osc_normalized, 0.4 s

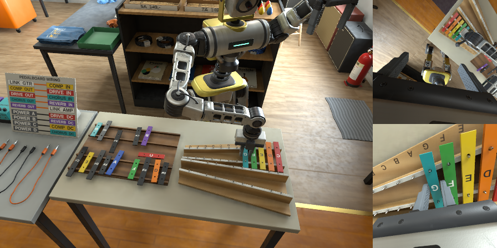R 430 -96 50, 0 0 -100, 46 89 0, 25. L 385 122 537, 0 0 -100, 0 -100 0, 110. Base. Camera 944 -542 852, -67 24 -70, 34 94 0

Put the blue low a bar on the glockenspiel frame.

[-0.044, -0.144, 0.237, 0.002, -0.001, -0.009, 0.54, 0.000, 0.000, 0.000, 0.000, 0.000, 0.000, -1.00, 0.000, 0.000, 0.000]
